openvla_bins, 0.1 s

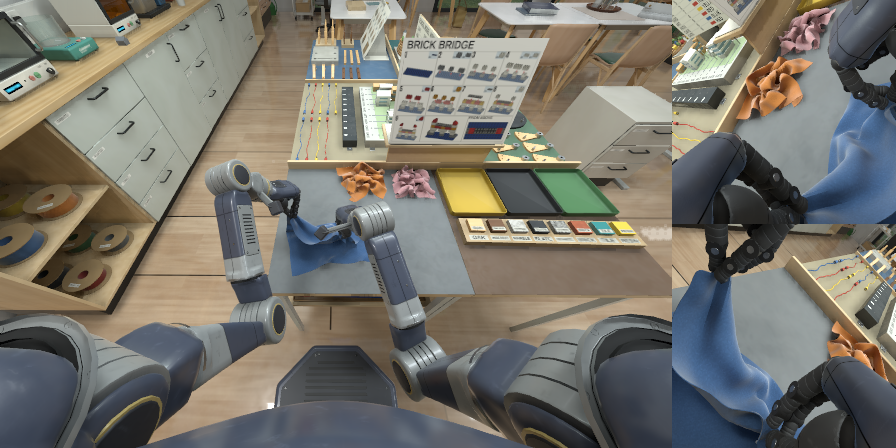R 26 29 676, 0 58 81, -30 -78 55, 0, tips 18 42 123, 24 55 125, 7 52 124, -10 43 56, -22 41 51. L -132 -33 670, 0 58 81, -66 61 -44, 0, tips 14 -43 124, 26 -47 125, 6 -50 125, -10 -43 56, -22 -42 51. Base. Head 0 54. Camera 645, 0 -58 -81

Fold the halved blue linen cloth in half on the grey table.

133 121 127 128 125 124 0 128 128 128 128 128 128 128 128 128 128 128 128 128 128 128 128 125 128 128 128 128 0 128 128 128 128 128 128 128 128 128 128 128 128 128 128 128 128 128 128 128 128
